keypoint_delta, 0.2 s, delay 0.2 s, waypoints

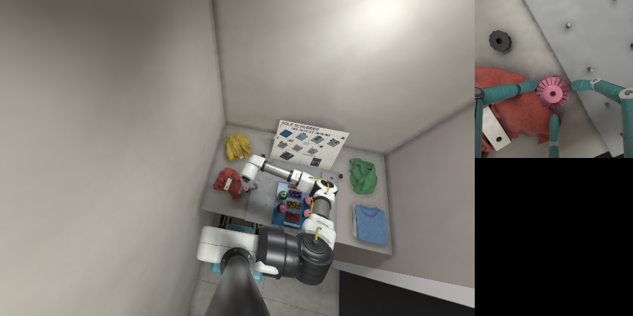R 55 1206 319, 0 100 0, 29 0 -96, 60, tips 0 -37 199, 31 19 199, -32 18 199. Base. Camera 2032, 0 92 40, 100 0 0

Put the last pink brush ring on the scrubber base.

R499517501499500504501500495t500500500i500500500m500500500 B500499500
